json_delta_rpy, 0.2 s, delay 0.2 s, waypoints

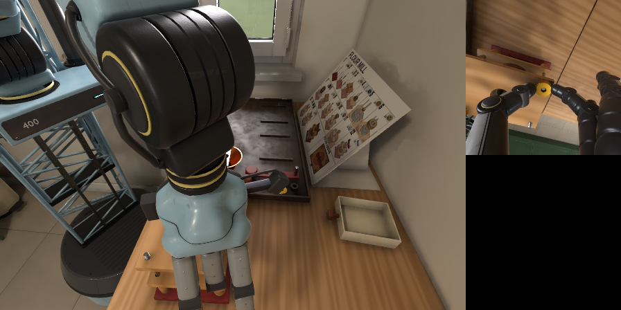R 786 -36 1023, 0 0 -100, 73 -68 0, 24, tips 0 -24 176, 30 99 175, 0 23 178, -30 94 176. Camera 912 -141 1364, -46 60 -66, 81 59 -3

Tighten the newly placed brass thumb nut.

{"arm": {"position": {"x": -0.8, "y": -1.1, "z": -0.1}, "rotation": {"roll": -0.4, "pitch": 0.0, "yaw": -26.1}, "grip": 0.06, "thumb": {"thumb_x": 0.0, "thumb_y": 6.3, "thumb_z": -2.5}, "index": {"index_x": 0.0, "index_y": 0.4, "index_z": -0.2}, "middle": {"middle_x": 0.0, "middle_y": -13.2, "middle_z": -4.8}, "ring": {"ring_x": 0.0, "ring_y": -0.1, "ring_z": 0.0}}}
